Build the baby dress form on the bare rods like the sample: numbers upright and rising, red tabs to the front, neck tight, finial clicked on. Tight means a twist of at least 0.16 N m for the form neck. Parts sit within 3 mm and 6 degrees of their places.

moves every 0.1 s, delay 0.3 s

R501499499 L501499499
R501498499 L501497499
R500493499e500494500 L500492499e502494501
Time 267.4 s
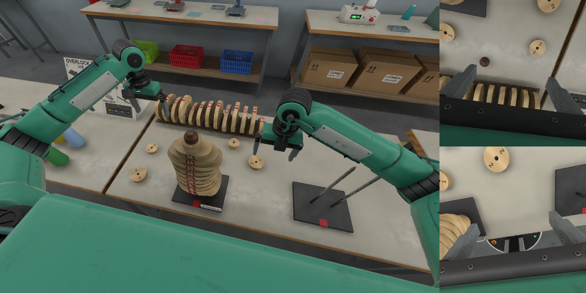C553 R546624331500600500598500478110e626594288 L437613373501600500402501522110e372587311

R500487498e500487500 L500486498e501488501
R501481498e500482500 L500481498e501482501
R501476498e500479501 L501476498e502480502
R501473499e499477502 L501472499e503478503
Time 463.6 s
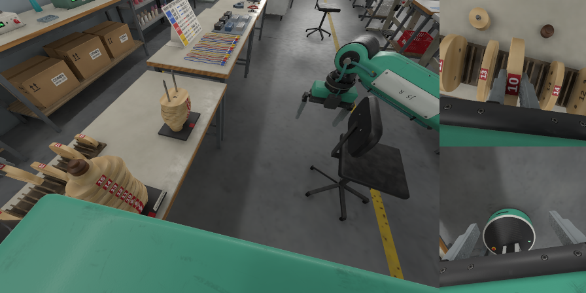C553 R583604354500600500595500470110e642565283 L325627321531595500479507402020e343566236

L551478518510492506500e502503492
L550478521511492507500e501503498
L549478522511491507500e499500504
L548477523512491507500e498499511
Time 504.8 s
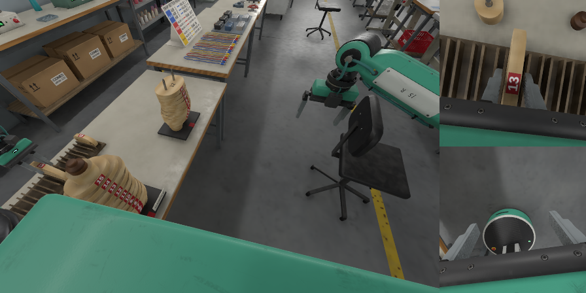C553 R582603354500600500595500470110e641565282 L323657337544589487471500404033e348560280

hold
hold
L500497499
L496490500
L493481502
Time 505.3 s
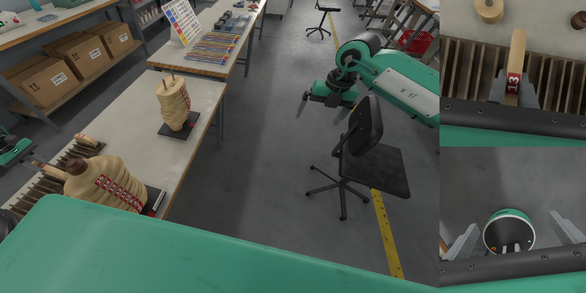C553 R582603354500600500595500470110e641565282 L323657337543589487471500404020e348560279

L489472503
L488467505501499500500
L494466508502498502500
L504467512504496504500
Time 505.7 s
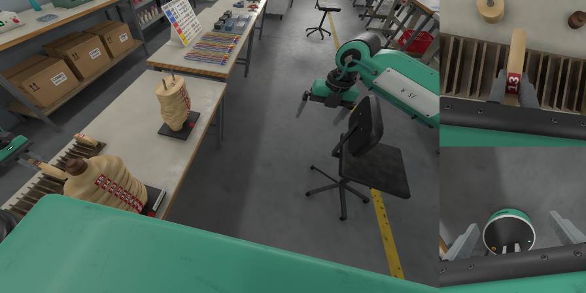C553 R582603354500600500595500470110e642565282 L320652338543589487471500404020e348560279

L517468517507494507500
Re499500503 L528470521510491509500e491499461
L536471525511490511500
L539473525512489511500
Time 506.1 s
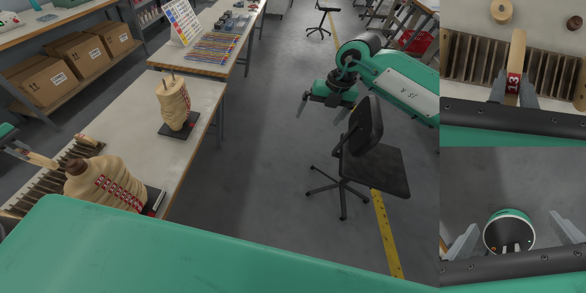C553 R583603354500600500595500470110e642565282 L319638342540591492475502403020e346558273

L540473526512489511500
L541472526512489511500
L542471526512490510500
L542471525513490510500
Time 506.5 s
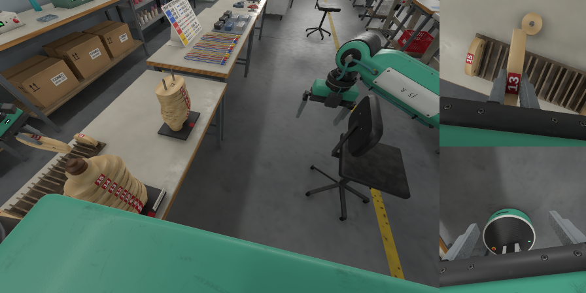C553 R582603354500600500595500470110e641564283 L333627353524596512489515402020e343558258

L542470524513490511500
L542470523512490510500
L542469523512490510500
L542468523512490510500
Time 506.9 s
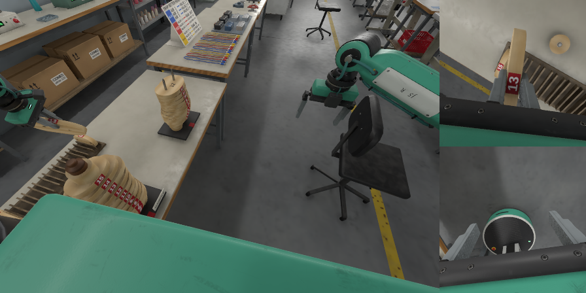C553 R582603354500600500595500470110e641564283 L351615364504595532500532405020e342558253

L542467522512491510500
L542467522512491509500
L541468521512491509500
L542467521512492509500
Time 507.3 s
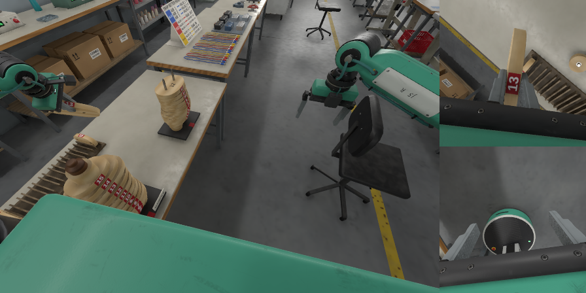C553 R582603354500600500595500470110e641564283 L368603374485587547507548413020e343557259

L544468521512492509500e517493549
L546471522513491509500e521491553
L547477524515491509500e526489556
L548482525516492509500e531489557
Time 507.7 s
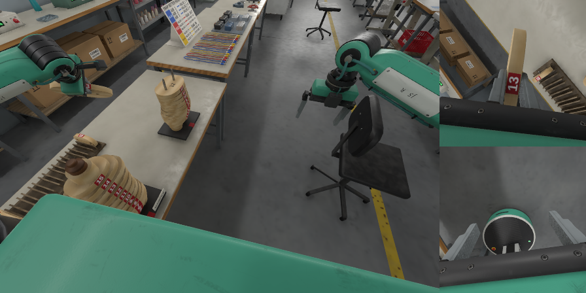C553 R582603354500600500595500470110e641564283 L386589384468575558510563423020e346555275

L548487526516492508500
L547492526516492507500
L547498526517492507500
L546502526517493507500e550498551
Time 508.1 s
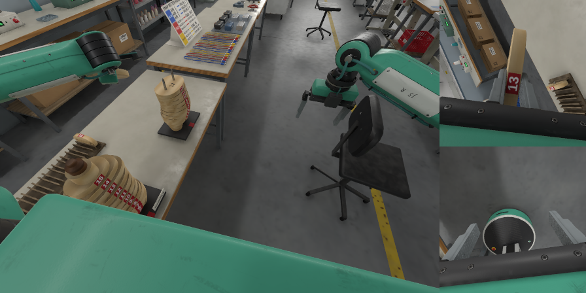C553 R582603354500600500595500470110e641564282 L405581394451556567510579440020e356551297

L547507526517493506500e555488548
L546509526518494506500e562482545
L544513525517494506500e567487541
L542515525517494505500e573491537
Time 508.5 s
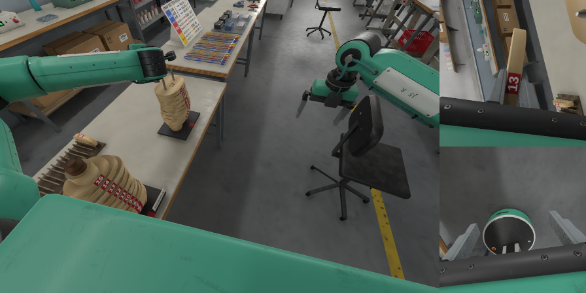C553 R582603354500600500595500470110e641564282 L425581406439534571508592462020e374550319

L537516522515495504500e569495529
L531515519513496504500e564499522
L522512513510497503500e549503514
L514508508506498502500e532506508
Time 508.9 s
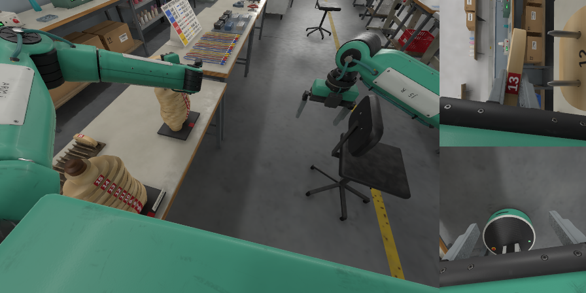C553 R582603354500600500595500470110e641564282 L443588417430511571503599487020e401544337

L506504503503499501500e517506504
L501501500501500500500
hold
hold
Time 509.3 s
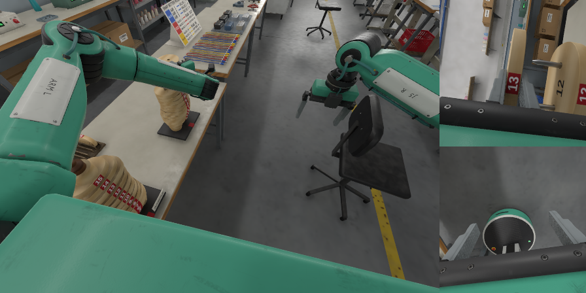C553 R582603353500600500595500470110e641564282 L451593423427500568499600500020e421544343

hold
hold
L498498499
L497498499
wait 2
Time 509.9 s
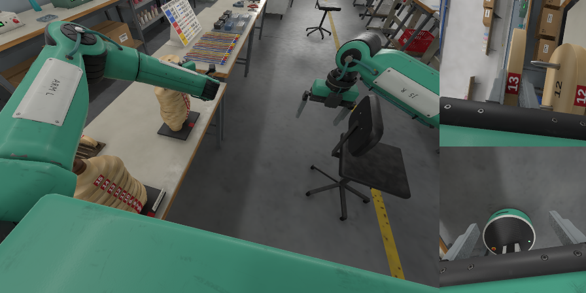C553 R582603353500600500595500470110e641564282 L452593423427500569499600500020e422545344

hold
L500506498
L499514497500501500500
L499518498
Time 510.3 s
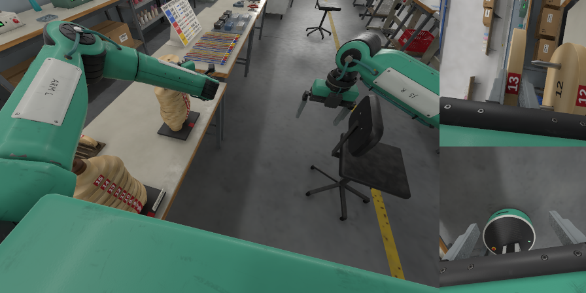C553 R582603353500600500595500470110e641564282 L451593423427500569499600500020e422544343

L499517499
L500517498
L500516498
L500515498
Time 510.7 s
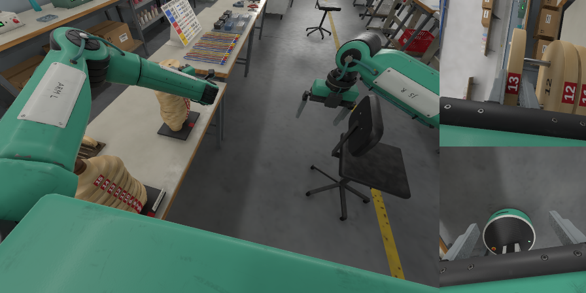C553 R582603353500600500595500470110e641564282 L451599423428500569500600500020e422547344

L499511499
L499506499
hold
hold
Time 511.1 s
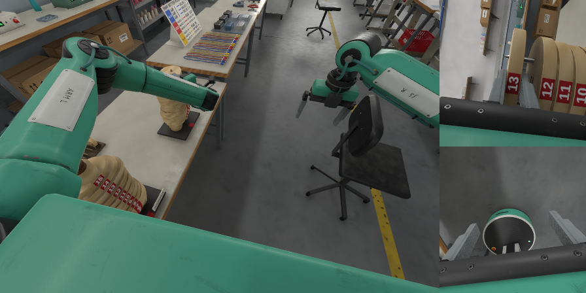C553 R582603353500600500595500470110e641564282 L451606423428500569500600500020e424552344

hold
L500499499500500500514
L500499499500500500506
hold
hold
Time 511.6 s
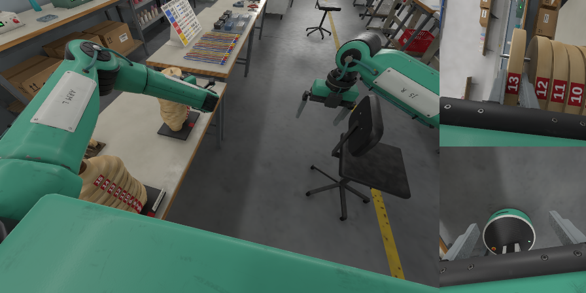C553 R582603353500600500595500470110e641564282 L451607423428500569500600500020e425553345

L504500498
L513500496
L522499493
L529499490e527497503
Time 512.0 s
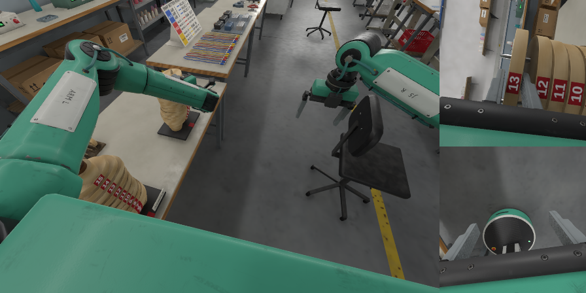C553 R582603354500600500595500470110e641564282 L451607423428500569500600500025e425553345

L525498490500501500500e525492502
L516495491
L503493488498502499500
L492485485496505498500
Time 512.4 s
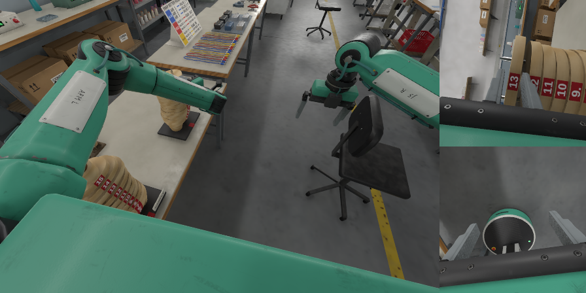C553 R582603353500600500595500470110e641565282 L460608420428500569500600499026e431554345

L481480479493508497500
L474475474491510496500
L469474471490511495500
L465475469489512495500
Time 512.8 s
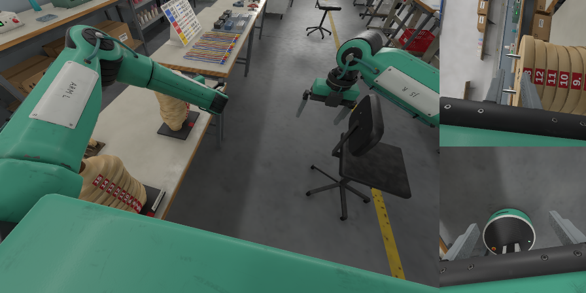C553 R582602353500600500595500470110e641564282 L460603415432504573501600495026e429547345

L463478467488512495500e428480465
L462481466488511495500
L462485464488511494500
L461490463488511494500e425514443
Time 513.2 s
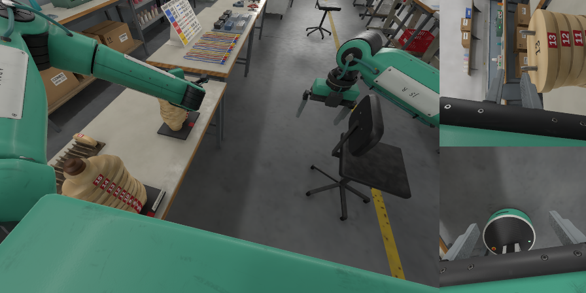C553 R582602354500600500595500470110e641564282 L448592403446520582506598480026e405533336

L461494462488511494500e425535435
L458499461488510494500e432543428
L459504461488509494500e444542425
L461508462489509494500e457544424
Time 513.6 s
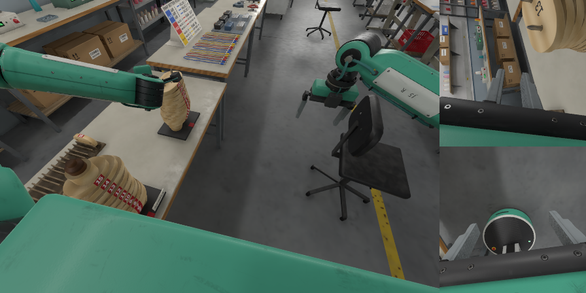C553 R582603354500600500595500470110e641564282 L432587388463539584509592462026e373532316

L461513462489508494500
L461517462489508494500
L463520463490507494500e487540424
L463524464490506495500
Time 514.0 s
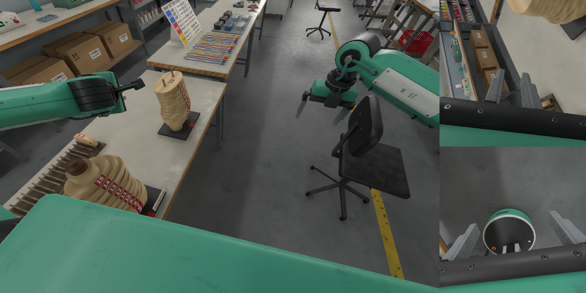C553 R582603354500600500595500470110e641564282 L415590372478556580510583445026e349550284

L464526465490505495500
L462527465489505495500e506524439
L462526466489506495500e509518445
L461526467489506495500e510512450
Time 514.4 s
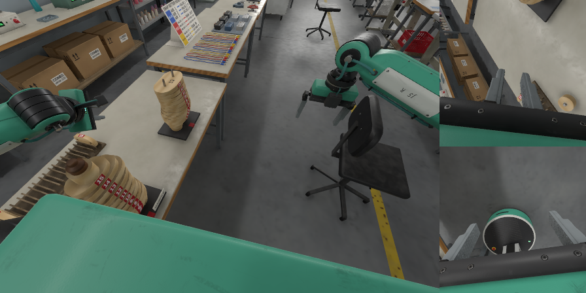C553 R582603354500600500595500470110e641565283 L398599357491568572510573432026e343568250

L460524468490507495500e511506457
L459523468489507495500e510503465
L458523468489507496500e508498471
L458521469489507496500e506497479
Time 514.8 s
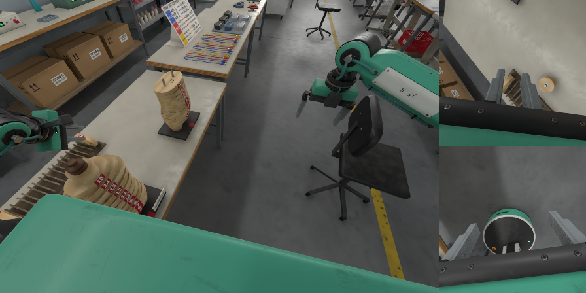C553 R582603354500600500595500470110e641565283 L382611343502579561509561421026e346576225

L457520469489508496500e505498486
L456520469489508496500e503498492
L456519470489508496500e500496498
L455519469488508496500e497494504
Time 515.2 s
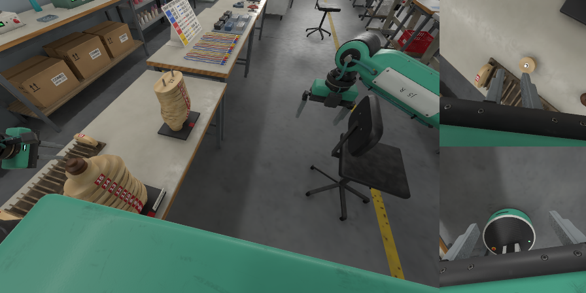C553 R582603354500600500595500470110e641564283 L364620330514587547504547412026e350576212

L455517471489508496500e495493509
L454517471489508496500e494493512
L454516471489509496500e492493518
L454515471488509496500e491491522
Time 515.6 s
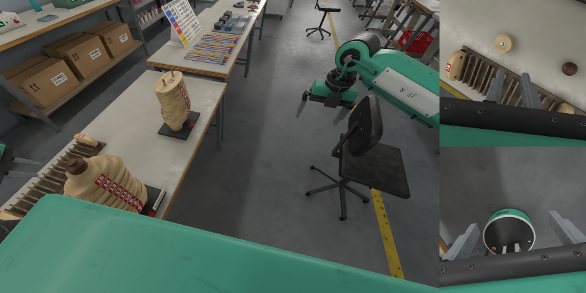C553 R582603354500600500595500470110e641564283 L345629318525592530496532405026e351575209

L453515472488509496500e490491527
L452515472488509496500e490492532
L455513475489508497500
L460511478490507498500
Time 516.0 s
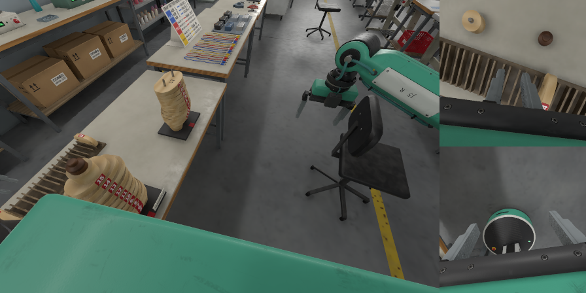C553 R582603354500600500595500470110e641565283 L325636306534593511485517403026e348573216

L468508481492506498500
L476505486494505499500
L486502492
L495500496
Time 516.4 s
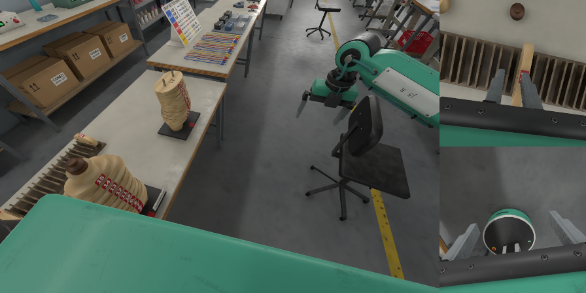C553 R582603354500600500595500470110e641564283 L307642297540592494475505403026e344569229

L499499498499501500500
hold
L501499500
L503503498500500501507
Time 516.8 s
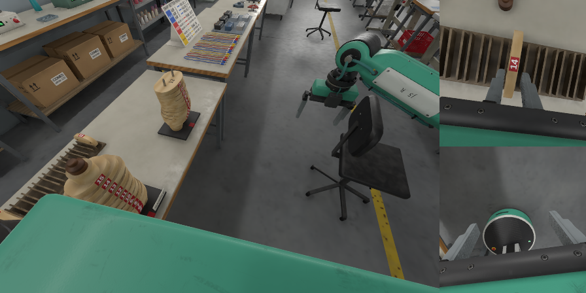C553 R583603354500600500595500470110e641564283 L301643294540591489472501404026e343568236

L505509496
L507515495
L509520496499500500500e502508499
L510522496
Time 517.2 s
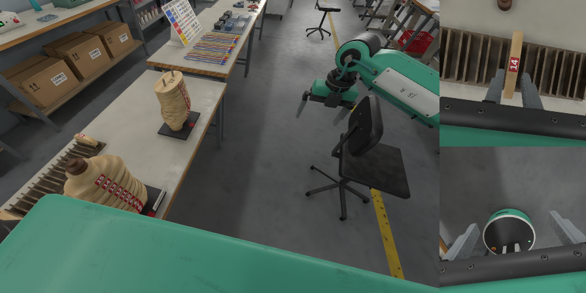C553 R582603354500600500595500470110e641564283 L302644294540591488471500404033e343568237

L511522496
L510519496
L508515497
L506509498
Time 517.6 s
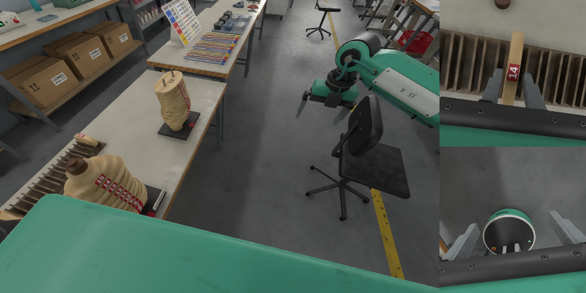C553 R582603354500600500595500470110e641565283 L305653292540591487471499404033e344570236

L503503498
hold
hold
hold
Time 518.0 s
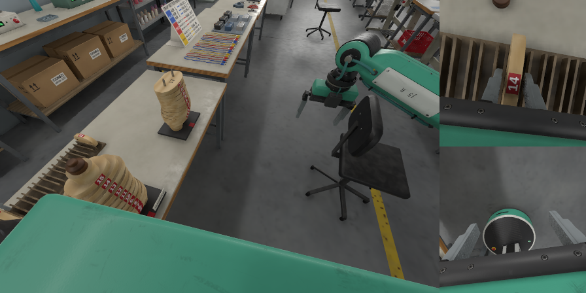C553 R582603354500600500595500470110e641565283 L308659291540591487471499404033e344572235

hold
hold
L502498499
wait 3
L500499499501500500467
hold
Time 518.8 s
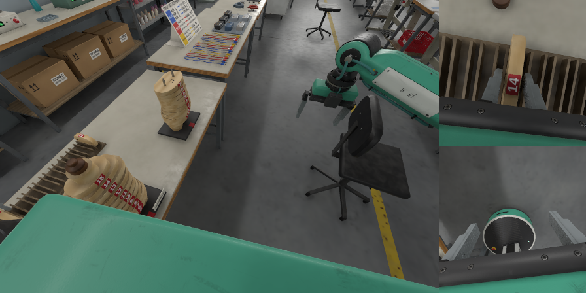C553 R582603354500600500595500470110e641565283 L308659291540591487471499404033e344572235

hold
hold
L499494500
L496486501
L492477502
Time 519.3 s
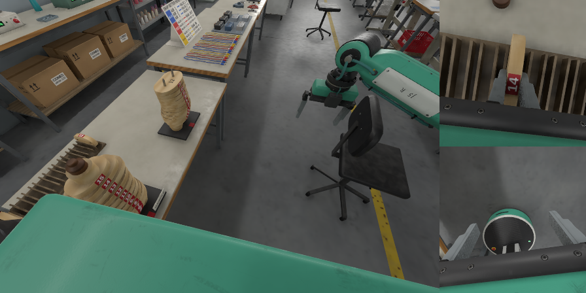C553 R582603354500600500595500470110e641565283 L308659291540591488471500404020e344572234

L489470503e499494504
L492467506501499501500
L499467510502497502500
L510469516504495502500
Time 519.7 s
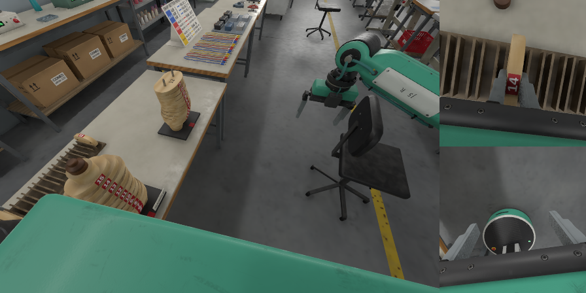C553 R582603354500600500595500470110e641565283 L306654292540591488471500404020e344570235

L522471522507494503500e504501479
L532472527509492504500e506505473
L539474530511490505500e507507472
L542476531511490505500
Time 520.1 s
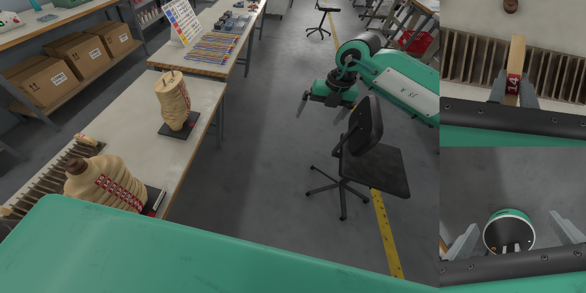C553 R583603354500600500595500470110e642564283 L305641297538592492475503403020e344567232

L542477531511491505500
L541477532511491505500e505506486
L541477533511490505500e504506490
L540476533511490505500e502504496
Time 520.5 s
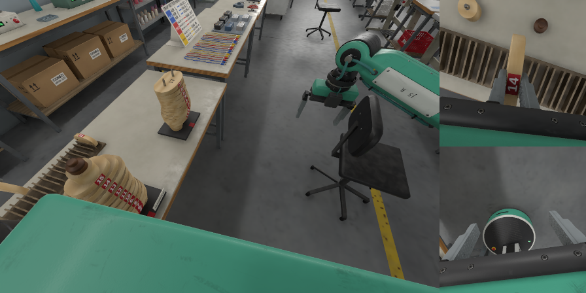C553 R582603354500600500595500470110e641564283 L320631309531595510487515402020e346570221

L540476534510490506500e500502501
L539476534510491506500
L539475534510491506500
L537476533510491506500e495498517
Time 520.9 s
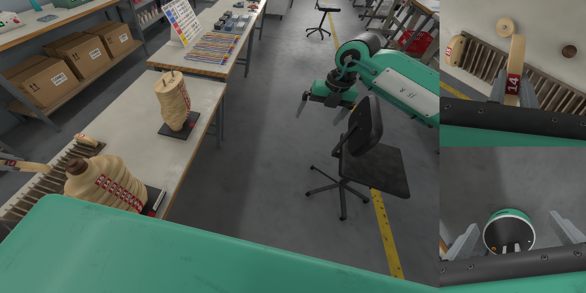C553 R582603354500600500595500470110e641565283 L337622323520594528499529404020e348571216

L537475534510491506500e494498524
L536475535509491506500e492494530
L537474536509491506500e491489536
L536475535509492506500e493489542
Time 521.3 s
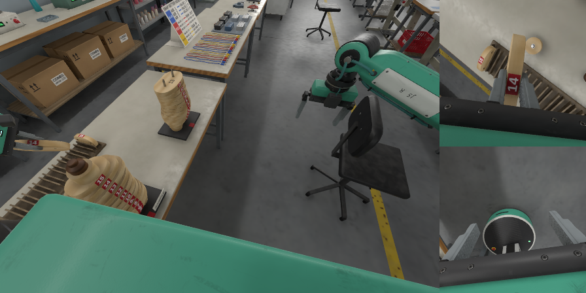C553 R582603354500600500595500470110e641565283 L353612338507590543508543410020e346571221

L536474535509492507500e495488549
L535474536508491507500e496484554
L534474536508491506500e499482557
L534474536508491507500e503481560
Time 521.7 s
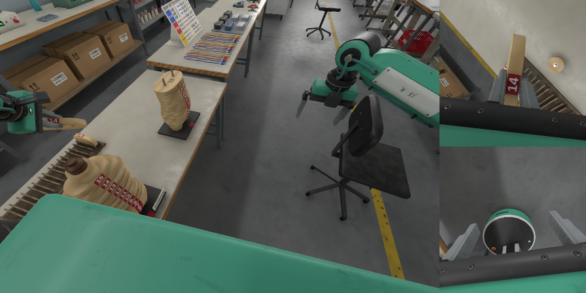C553 R582602354500600500595500470110e641564283 L368601353493584554515555418020e343567235

L534476536508491507500
L535477536509491507500
L536480536510492507500
L537483536510492508500
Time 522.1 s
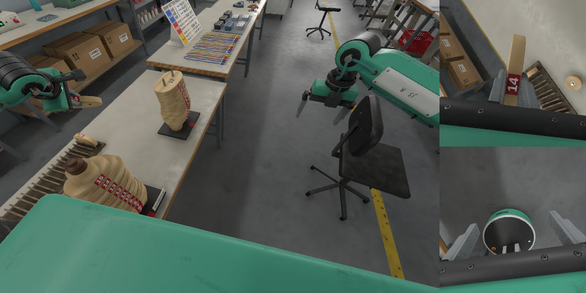C553 R582603354500600500595500470110e641564283 L383591369477576561520565427020e343560258

L538486536511491508500e529482565
L540489535512491508500e534482563
L542492534513492508500e541485562
L542497533513492509500
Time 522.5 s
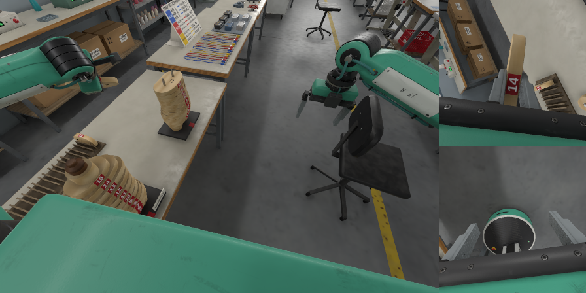C553 R582603354500600500595500470110e641564283 L398584385462564567521576439020e349552285

L542500532514492509500
L543504531514492509500e556496554
L543508529514492509500e563487550
L543511527515492509500e570484546
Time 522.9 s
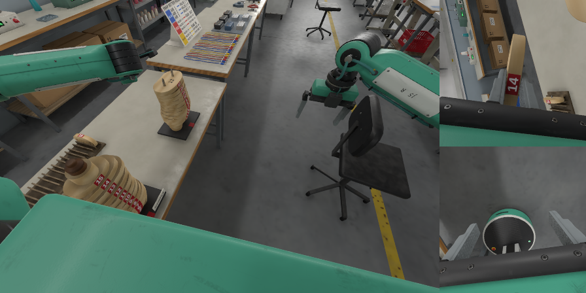C553 R582603354500600500595500470110e641564282 L414581400447546571518588456020e365546310

L543513526515493509500e576487541
L539513523514494508500e573496533
L534513519513495507500e565507525
L525513513510496505500e553509517
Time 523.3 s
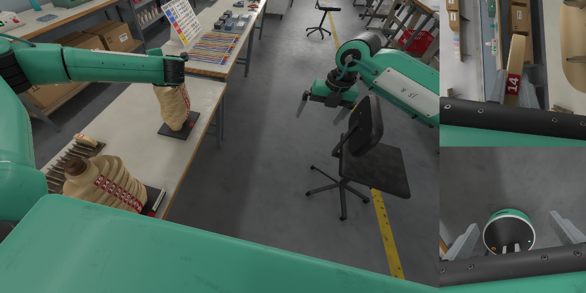C553 R582603354500600500595500470110e641564282 L433585413433524571510597478020e391542331

L518510509507497504500e541508511
L510505505504498502500
L504502501
hold
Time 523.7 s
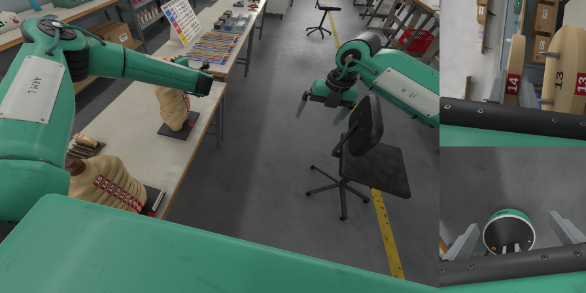C553 R582603353500600500595500470110e641564282 L447591422426503567501600496020e417542342

hold
hold
hold
L499499499
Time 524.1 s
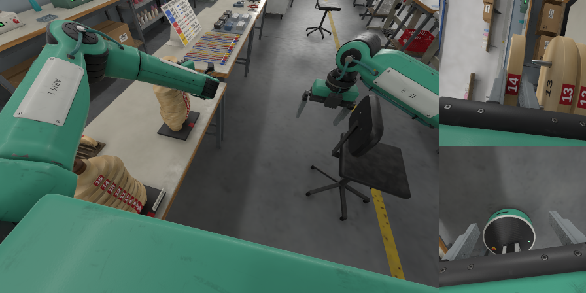C553 R582603353500600500595500470110e641564282 L450593423425500566500600500020e423544344

L498499499
hold
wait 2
L499506498
L499513498501501500500
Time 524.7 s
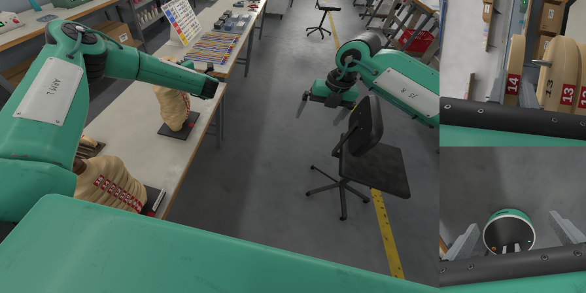C553 R582603353500600500595500470110e641564282 L450593423425500566500600500020e423544344

L499516499
L499515499
L499514499
L500511498
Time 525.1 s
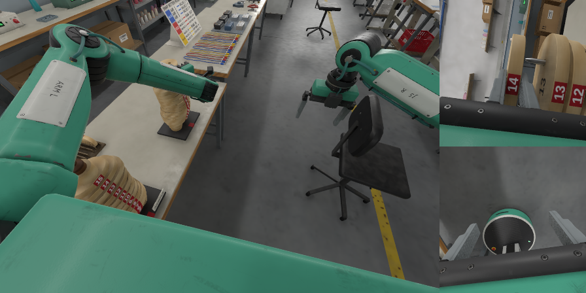C553 R582603353500600500595500470110e641564282 L449597423426500567500600500020e423546344

L500506498
hold
L499499499
hold
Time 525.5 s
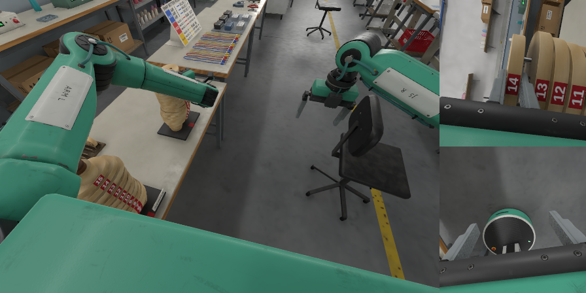C553 R582603353500600500595500470110e641564282 L449603423426500567500600501020e424550344

L499499499500500500514
L499499499500500500506
hold
hold
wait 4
